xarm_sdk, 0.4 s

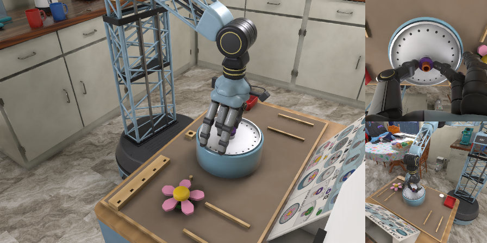R 757 -348 124, -1 -1 -100, 13 -99 1, 31, tips 0 -29 176, 30 95 176, 0 26 178, -30 95 176. Camera 1179 -950 666, -59 57 -58, 71 70 -4
arm.set_servo_cartesian([756.6, -348.1, 124.1, 179.2, 0.6, 7.6])
arm.set_gripper_position(173)
arm.move_thumb(0.0, -28.7, 175.6)
arm.move_index(30.3, 95.0, 176.4)
arm.move_middle(0.0, 25.6, 177.7)
arm.move_ring(-30.3, 95.2, 176.4)

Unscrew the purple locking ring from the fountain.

arm.set_servo_cartesian([756.3, -346.7, 123.3, 179.3, 0.6, 7.6])
arm.set_gripper_position(88)
arm.move_thumb(0.0, -11.9, 169.6)
arm.move_index(30.3, 94.9, 176.5)
arm.move_middle(0.0, -0.8, 167.9)
arm.move_ring(-30.3, 94.8, 176.6)
